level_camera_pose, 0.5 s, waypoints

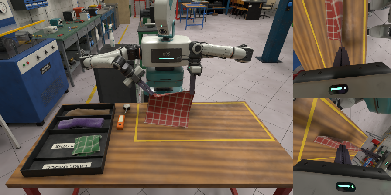R 14 545 919, 67 74 0, 70 -63 33, 2. L 254 545 917, 0 99 -13, 1 13 99, 2. Base. Camera 1535, -1 53 85, 100 2 0
R504636480567574500570437533002 L564636479500599487501513599002 B500500500

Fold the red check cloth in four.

R504643489564576507572437530000 L564642489500600498501502600000
